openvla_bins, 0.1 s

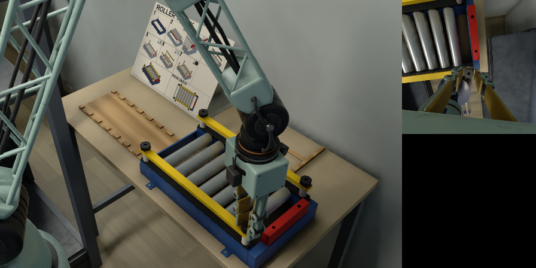R 112 213 1058, -1 76 65, 46 58 -67, 38. Camera 990, 0 -76 -65

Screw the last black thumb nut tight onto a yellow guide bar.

127 128 128 128 105 108 55
